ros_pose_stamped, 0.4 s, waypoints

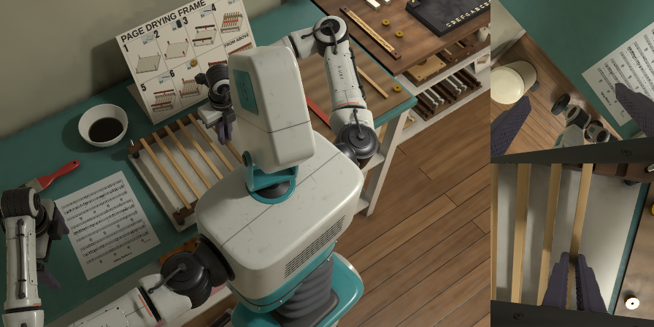R 433 -160 83, 0 0 -100, -12 -99 0, 11. L 353 406 213, 0 0 -100, 77 -64 0, 128. Base. Camera -356 416 1438, 42 -35 -84, -66 -75 -2
right_pose: {position: {x: 0.4329, y: -0.1601, z: 0.0828}, orientation: {x: 0.998, y: -0.059, z: 0.002, w: 0.002}}
right_gripper: {position: 0.0110}
left_pose: {position: {x: 0.3529, y: 0.4056, z: 0.2135}, orientation: {x: 0.905, y: 0.425, z: 0.000, w: 0.001}}
left_gripper: {position: 0.1280}
base: {forward: 0.0000, left: 0.0000, turn_left: 0.000}

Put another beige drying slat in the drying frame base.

right_pose: {position: {x: 0.4326, y: -0.1627, z: 0.0808}, orientation: {x: 0.998, y: -0.059, z: 0.000, w: 0.000}}
right_gripper: {position: 0.0070}
left_pose: {position: {x: 0.3530, y: 0.4054, z: 0.2135}, orientation: {x: 0.905, y: 0.425, z: 0.000, w: 0.001}}
